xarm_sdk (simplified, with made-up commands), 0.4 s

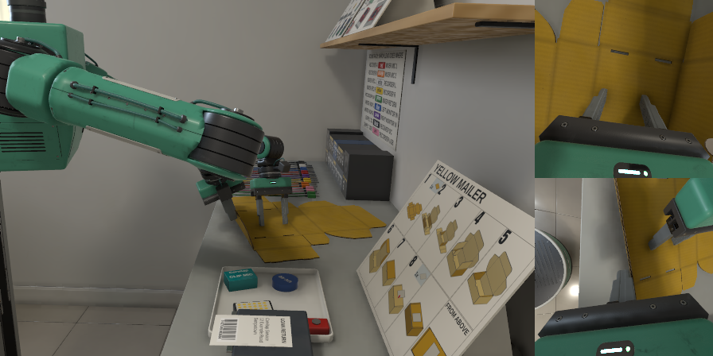R 503 -38 59, 36 22 -91, 93 0 36, 0. L 631 7 17, 1 -35 -94, -100 -1 0, 58. Base. Camera 278 -1143 457, 27 93 -25, 96 -27 3
right.set_servo_cartesian([503.0, -37.8, 59.5, 158.1, -12.1, 94.7])
right.set_gripper_position(0)
left.set_servo_cartesian([631.5, 6.5, 17.4, -179.7, -20.7, -89.6])
left.set_gripper_position(447)
base.move(0.0, 0.0, 0.0)

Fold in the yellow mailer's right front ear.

right.set_servo_cartesian([477.7, -114.5, 51.3, 179.4, -10.0, 90.2])
left.set_servo_cartesian([627.7, 5.5, 6.6, -180.0, -20.4, -89.7])
left.set_gripper_position(463)
